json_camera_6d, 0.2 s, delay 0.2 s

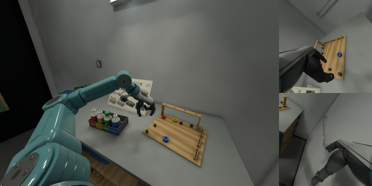R 406 244 -243, 0 94 35, 82 -20 53, 96, tips 15 -12 123, 21 106 124, 4 106 125. L 34 114 508, -1 89 46, -99 5 -11, 28, tips 15 -17 124, 15 -77 125, 6 -44 74. Base. Head 55 21. Camera 454, 0 -94 -35
{"right": {"position": [0.406, 0.244, -0.243], "rotation": [-0.570, -0.288, 0.770, 0.822, -0.202, 0.533], "gripper": 0.096, "thumb": [0.015, -0.012, 0.123], "index": [0.021, 0.106, 0.124], "middle": [0.004, 0.106, 0.125]}, "left": {"position": [0.034, 0.114, 0.508], "rotation": [0.116, 0.461, -0.880, -0.993, 0.046, -0.107], "gripper": 0.028, "thumb": [0.015, -0.017, 0.124], "index": [0.015, -0.077, 0.125], "middle": [0.006, -0.044, 0.074]}, "base": [0.000, 0.000, 0.000], "head": [0.965, 0.362]}

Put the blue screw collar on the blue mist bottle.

{"right": {"position": [0.406, 0.244, -0.243], "rotation": [-0.570, -0.289, 0.770, 0.822, -0.202, 0.533], "gripper": 0.096, "thumb": [0.015, -0.012, 0.123], "index": [0.021, 0.106, 0.124], "middle": [0.004, 0.106, 0.125]}, "left": {"position": [0.117, 0.160, 0.509], "rotation": [0.182, 0.385, -0.905, -0.983, 0.073, -0.167], "gripper": 0.029, "thumb": [0.015, -0.017, 0.124], "index": [0.015, -0.077, 0.125], "middle": [0.006, -0.044, 0.074]}, "base": [0.000, 0.000, 0.000], "head": [0.963, 0.362]}
